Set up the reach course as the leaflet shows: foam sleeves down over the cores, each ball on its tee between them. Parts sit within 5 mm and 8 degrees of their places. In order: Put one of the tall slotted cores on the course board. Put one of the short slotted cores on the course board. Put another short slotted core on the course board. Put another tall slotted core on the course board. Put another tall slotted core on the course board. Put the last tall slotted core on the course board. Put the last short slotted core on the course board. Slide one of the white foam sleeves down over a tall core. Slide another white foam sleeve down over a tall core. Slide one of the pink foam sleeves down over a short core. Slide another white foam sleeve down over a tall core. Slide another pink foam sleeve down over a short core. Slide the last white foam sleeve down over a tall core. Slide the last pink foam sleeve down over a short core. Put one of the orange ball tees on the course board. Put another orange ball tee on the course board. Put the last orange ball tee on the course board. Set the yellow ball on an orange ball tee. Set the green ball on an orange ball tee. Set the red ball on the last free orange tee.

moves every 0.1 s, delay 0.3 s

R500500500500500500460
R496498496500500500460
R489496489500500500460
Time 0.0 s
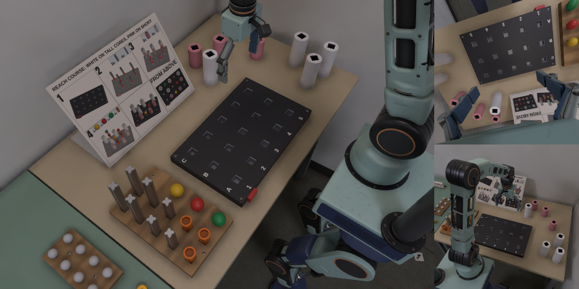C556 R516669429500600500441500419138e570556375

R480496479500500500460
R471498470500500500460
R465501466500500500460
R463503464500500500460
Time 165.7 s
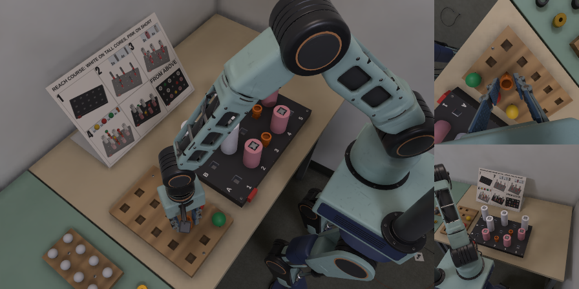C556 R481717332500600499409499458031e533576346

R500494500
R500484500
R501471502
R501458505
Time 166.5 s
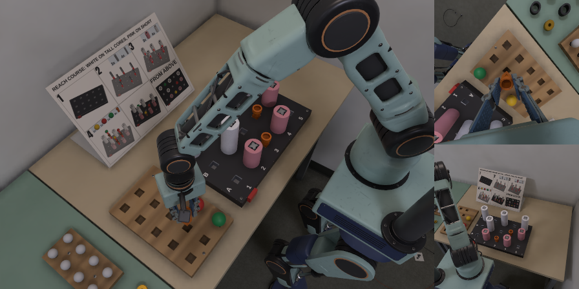C556 R482699335499600499409499458030e543567349

R506470540
R507473543
R507477545
R507481547
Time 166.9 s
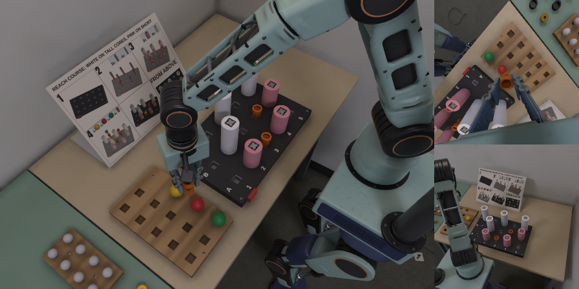C556 R484683351499600499409499458030e554559355

R507484549
R508486550
R508490551
R508495550
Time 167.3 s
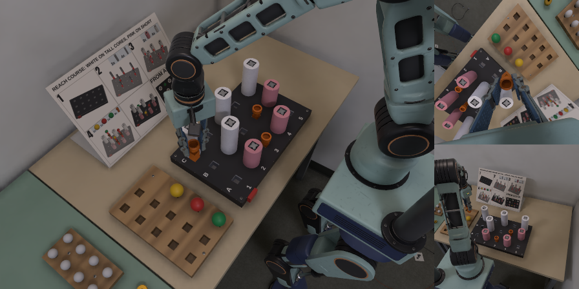C556 R488674371499600499409499458030e561556361

R508501551
R508509550
R507520545
R505532535
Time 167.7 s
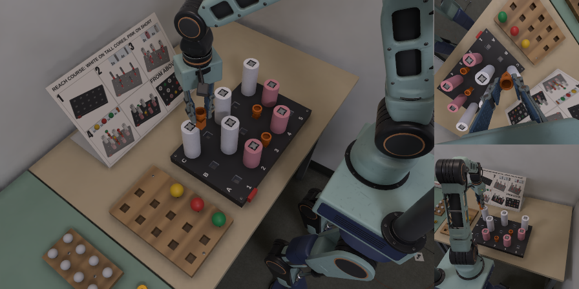C556 R491672394500600499409499458030e562557367

R502542521
R501549509
R500549502
R500543499
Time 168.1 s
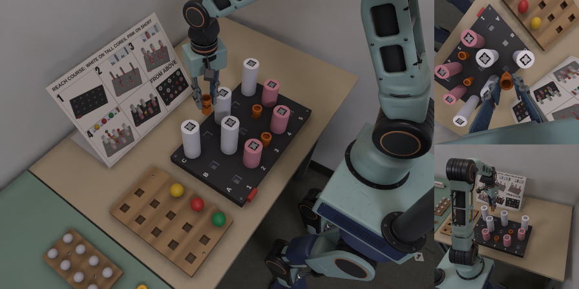C556 R494685409500600499409499458030e555562376

R500534499
R500524499
R500513499
R500505499
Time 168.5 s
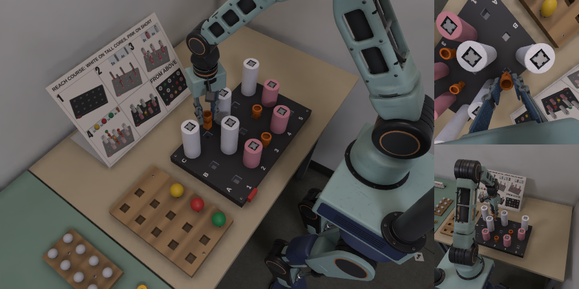C556 R494704410500600499409500458030e546570381

R500501500
hold
R500500500
hold
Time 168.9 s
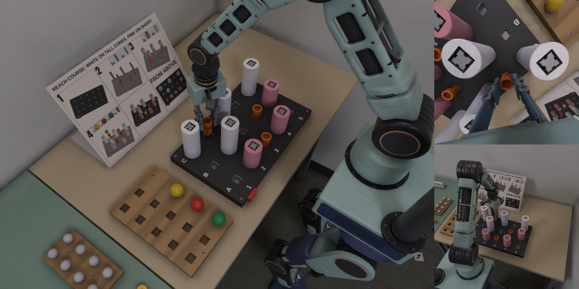C556 R494708410500600499409499458030e544571382

hold
R500501500
R500503500
R500505499
R500505499
R500505500
R500506500
R500506500
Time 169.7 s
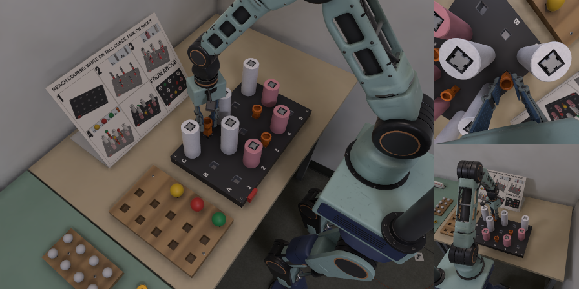C556 R494710409500600499409499458030e543572382

R500506500
R500505500
R500505500
R500506500
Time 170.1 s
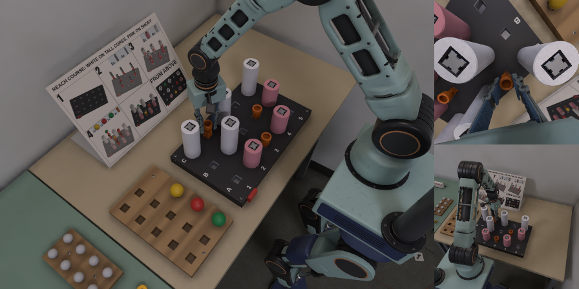C556 R494712409500600499409499458030e542573383

R500506500
R500505500
R500505500
R500504500
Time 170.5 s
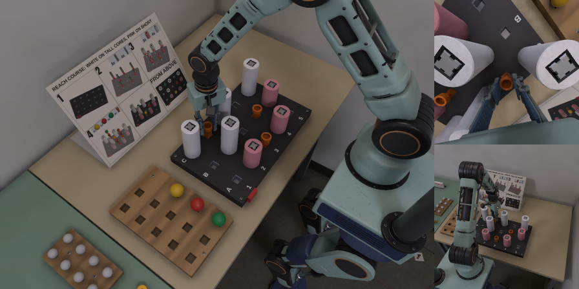C556 R494715409500600499409499458030e541575384

hold
hold
R500502500
R500503500500500500514
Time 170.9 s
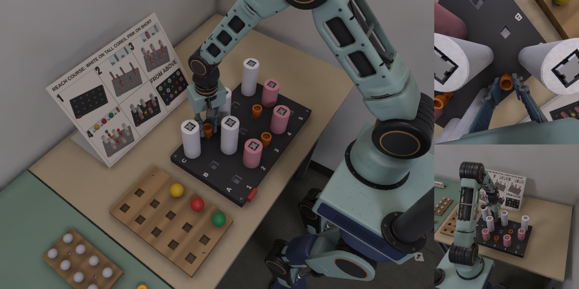C556 R494717409500600499409499458030e540576384

R500503500500500500512
hold
hold
R500498500
R500489500
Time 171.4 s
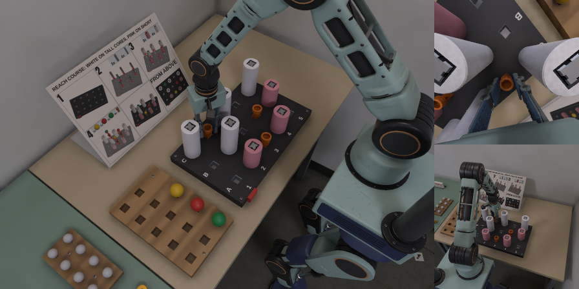C556 R494717409500600499409499458042e539576384

R500477500
R500463500
R500453500
R500448500
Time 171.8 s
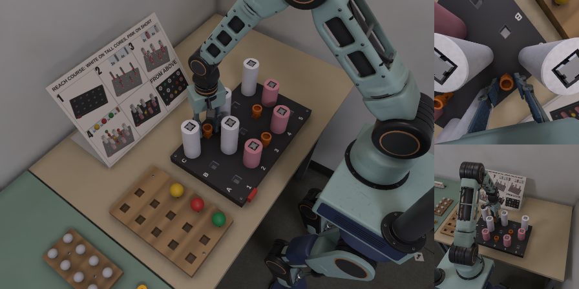C556 R494714409499600499409499458042e542573383

R500448499
R498451495
R495457488
R489471474
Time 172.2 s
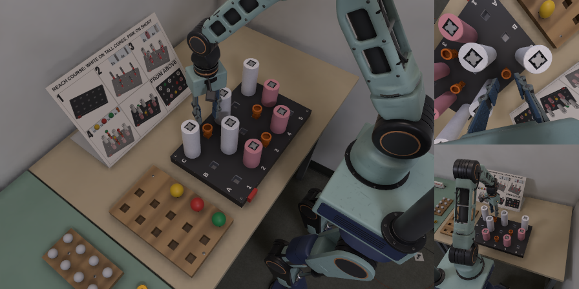C556 R494693409499600500409499458042e553563377

R483484460500500499512
R480497453
R479506452
R480513454
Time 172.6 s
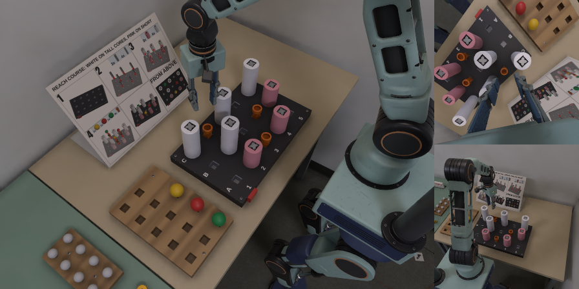C556 R490677401499600500409499458042e558559370

R481517454
R482522455
R482525458
R483532463
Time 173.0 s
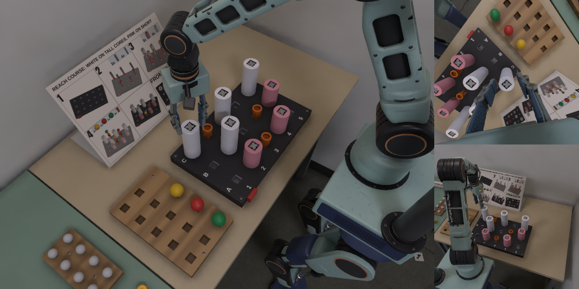C556 R481680380500600500409500458054e551562364

R487537469
R492540481e477518498
R496539492
R499530499
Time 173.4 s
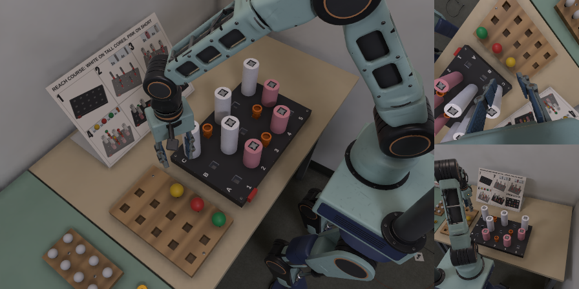C556 R474693362501600500409501458054e540569358

R500519500
R500509500
R500503500
R500501500
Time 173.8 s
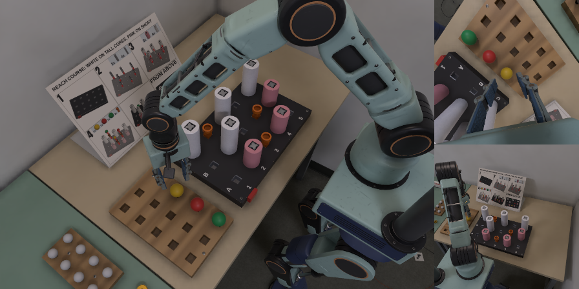C556 R472708359500600500409500458054e533575359

hold
hold
R501505500500500501500
R502512500
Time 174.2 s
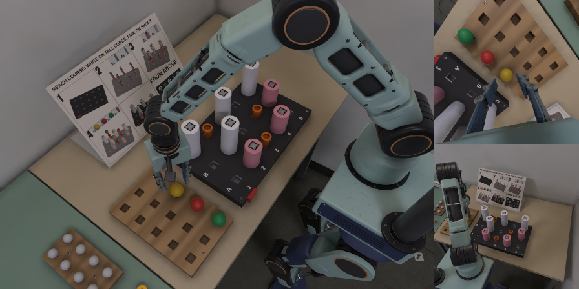C556 R472710359500600500409500458054e533576359

R502519500
R500522500
R499519500
R500513500
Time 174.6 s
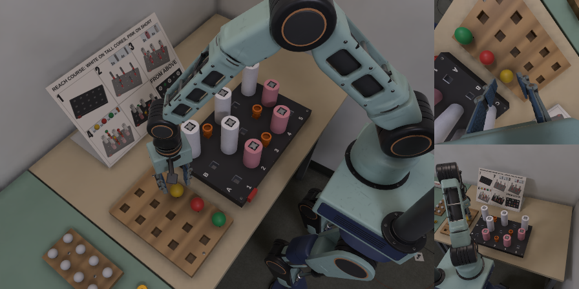C556 R473715359499600500409499458054e531578359

R500507500
hold
hold
R501499500499500500460
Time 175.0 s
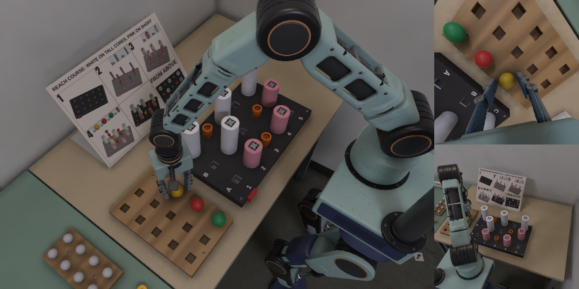C556 R473721359499600500409499458054e527581359

R500500500499500500460
R500500501500500500460
R500500500500500500460
R501500500500500500490
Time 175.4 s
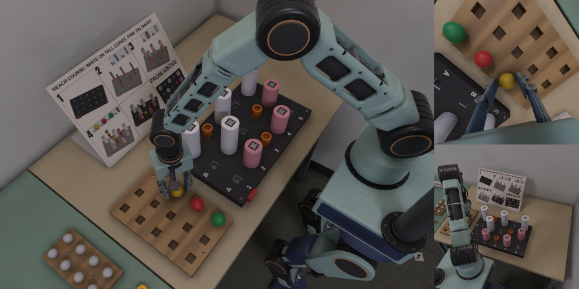C556 R473721359499600499409499458042e528581360

R501500500500501500490
R500499500500501500490
R500490500
R500479501
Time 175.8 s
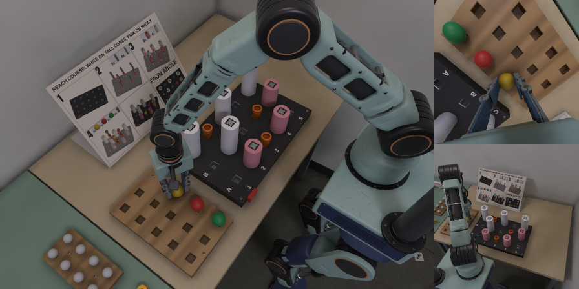C556 R473721359499600499409498459038e528581359

R503465502
R507457504
R515456509
R523459515
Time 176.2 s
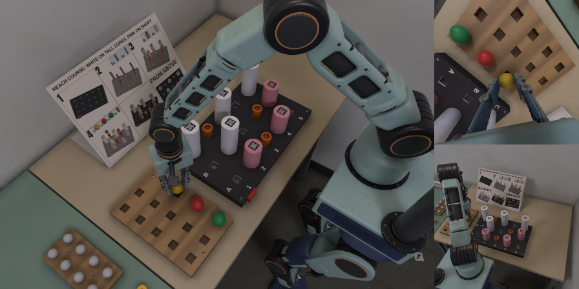C556 R473712359498600499409498459038e533576359

R529465519
R534470521
R537475523
R539478525501499498500
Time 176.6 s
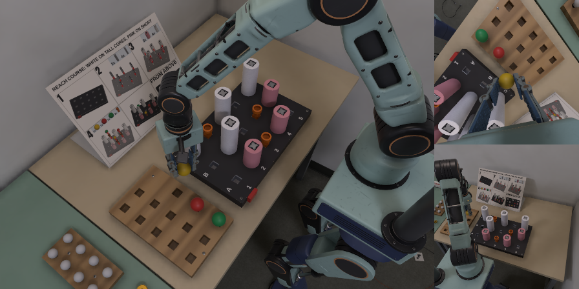C556 R483694365498600499409498459038e548563361

R540482526
R540486526
R541489527
R542492528
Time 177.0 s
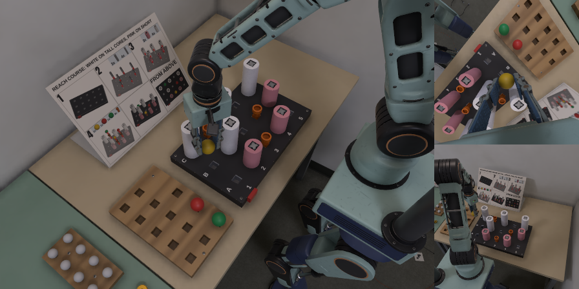C556 R500684376499600499409499458038e565555362

R542496527
R542500527
R541507527
R540514526
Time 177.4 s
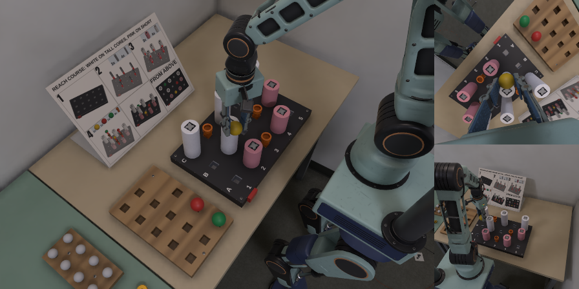C556 R518680388499600499409499458038e579551362

R534525522
R527534517
R515539510
R505537504
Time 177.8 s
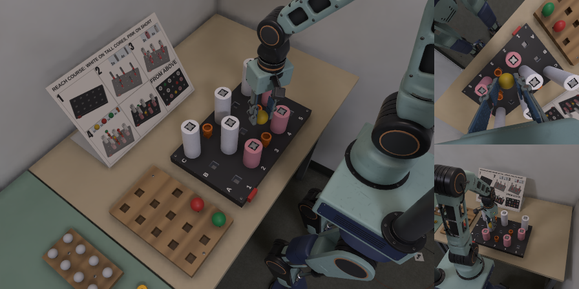C556 R535686399499600499409499458038e582550364

R501528501
R500517500
R500508499
R500503500
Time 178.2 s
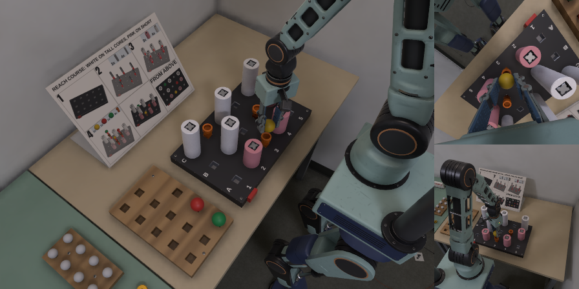C556 R539702401500600499409500458038e571554373

R500501500
hold
hold
R500503499
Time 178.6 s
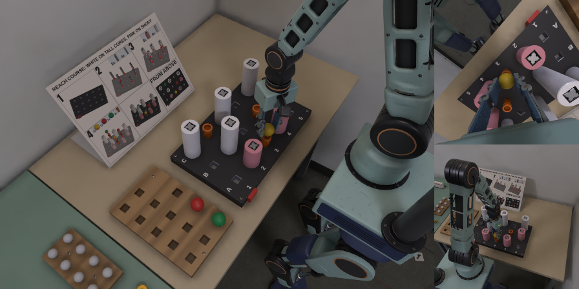C556 R539704401500600500409499458038e569555374

R500506499
R500508500
R500507501
R500505500
R500503500500500500514
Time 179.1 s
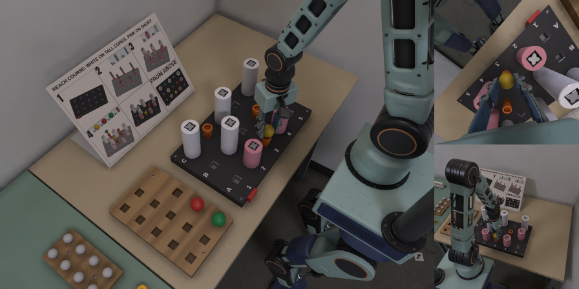C556 R539706401500600500409500458038e567556376

R500502500500500500512
hold
hold
R500498500
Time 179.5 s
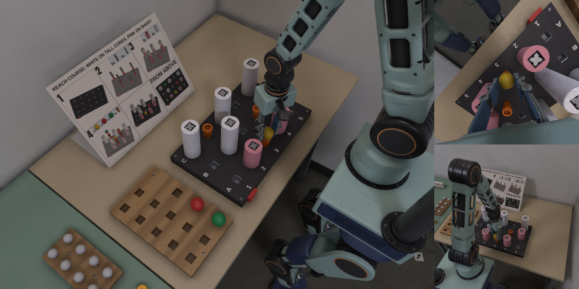C556 R540708401500600500409500458046e566557377

R500488500
R500476499
R500462498
R497453495
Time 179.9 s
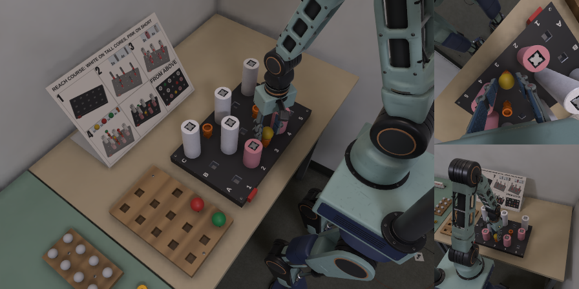C556 R539707401500600499409500458050e567556375

R490456483
R483468470500500499504
R477482460
R474494454
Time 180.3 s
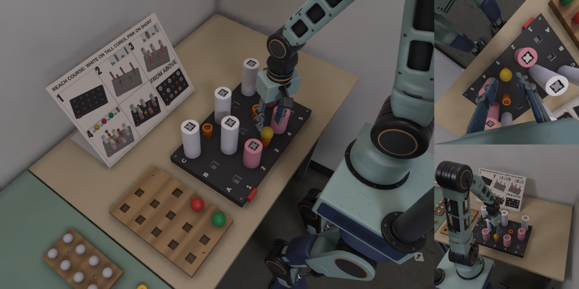C556 R538690399499600500409499458050e583550363

R473503452
R473509452
R474513453
R474516454
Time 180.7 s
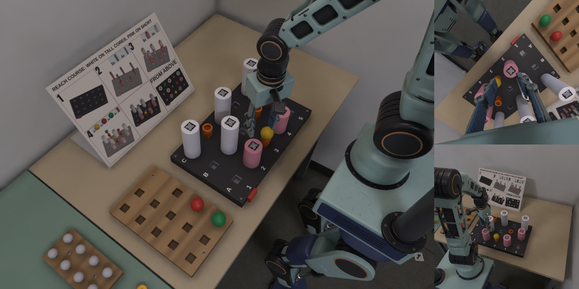C556 R528683381500600501409500458054e584550359

R474519454
R474521455
R475524455
R477527458
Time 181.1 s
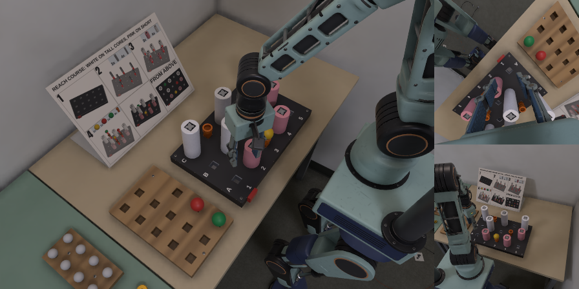C556 R516689361501600501409501458054e571552357

R480529466
R485529474
R492524485
R497518495499500502500
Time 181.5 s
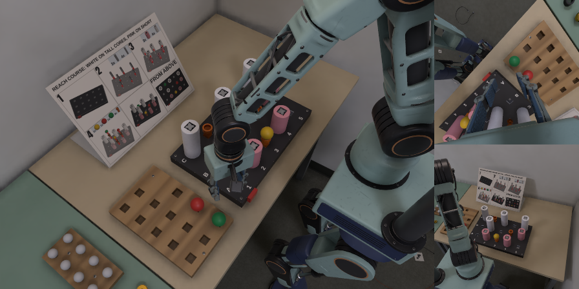C556 R506700342501600501409501458054e554559352

R499510500
R501505501
hold
hold
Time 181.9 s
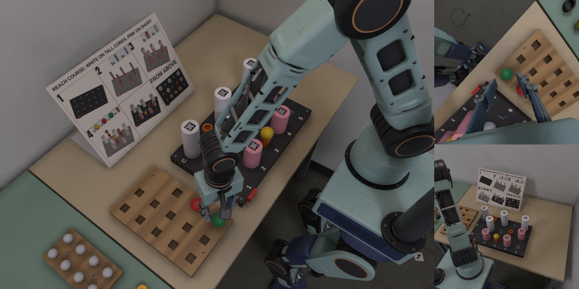C556 R503709337500600500409500458054e547564349

hold
R501505500
R501511500500501499500
R501518500
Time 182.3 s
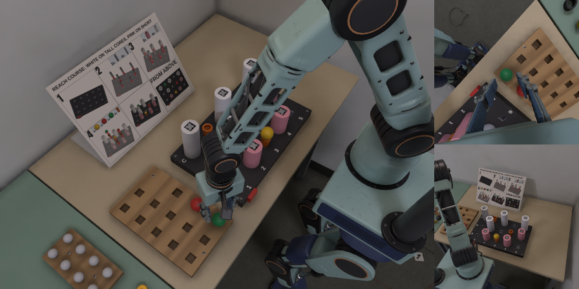C556 R503710337499600500409499458054e547564349

R500521499
R500519500
R500513500
R500506500
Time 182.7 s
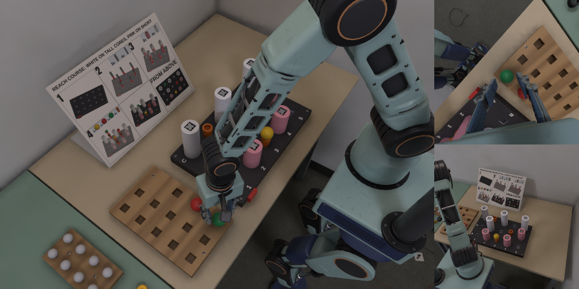C556 R503716337500600500409500459054e541568348

hold
hold
R500500500500500500460
R500500500500500500460
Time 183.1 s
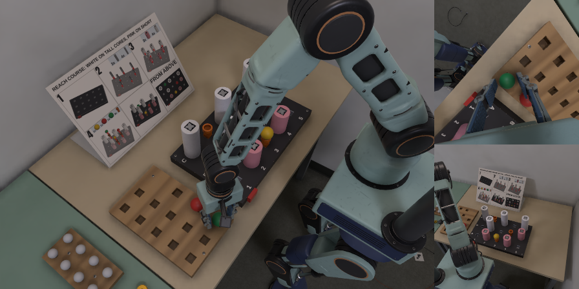C556 R503721337500600500409500459054e538570347

R500500500500500500460
R500500500500500500460
R501501501500500500490
R501501501500500500490
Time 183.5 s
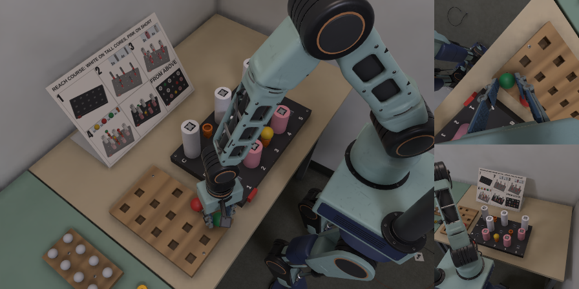C556 R503721337500600499409500459039e538570347

R501495501500500500490
R501484501
R499471505500501500500
R498461515500503500500
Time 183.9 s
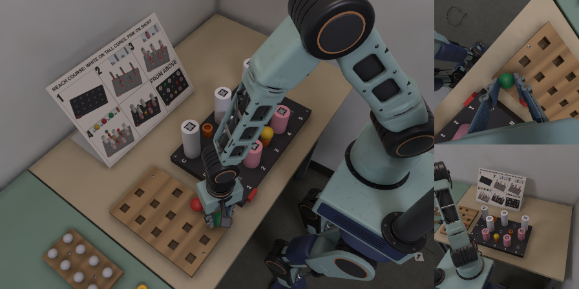C556 R503720337500600499409500459038e539570348

R496457525500504499500
R495460533500504499500
R494463538500504500500
R495467541500504500500
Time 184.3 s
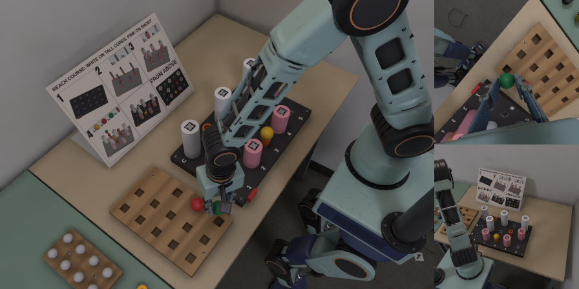C556 R503704343499600499407499462038e551561353

R494470543500504499500
R494473545501504499500
R493476547501504500500
R494478548500504500500
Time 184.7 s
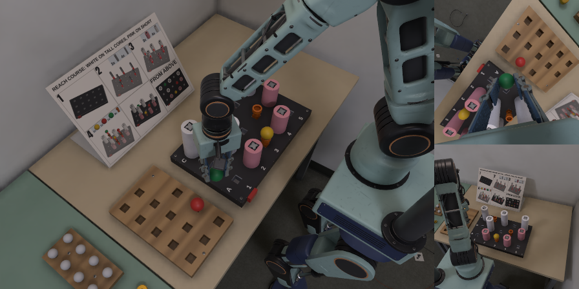C556 R500689361500600499405499468038e562556359

R493482550500504500500
R493488551501503500500
R493497550501504500500
R493506551501505500500
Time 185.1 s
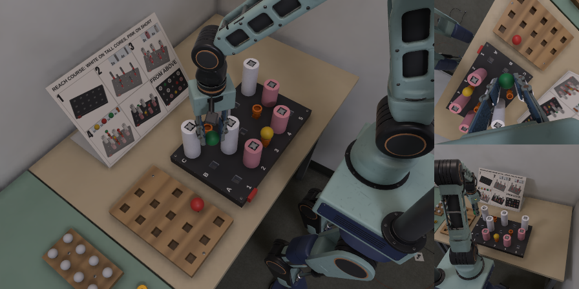C556 R497679383499600499404499474038e565555365

R494520545501504500500
R495535534501504500500
R497543521501504501500
R498543509
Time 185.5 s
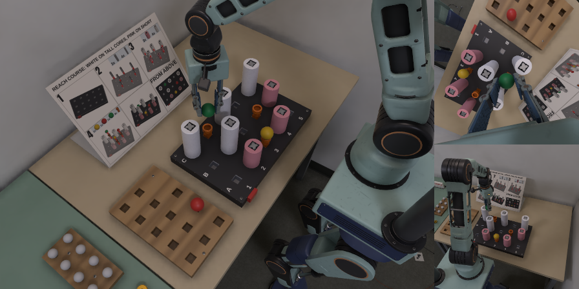C556 R494682404500600499402500480038e558560373

R500536502
R500525499
R500515498
R500507499
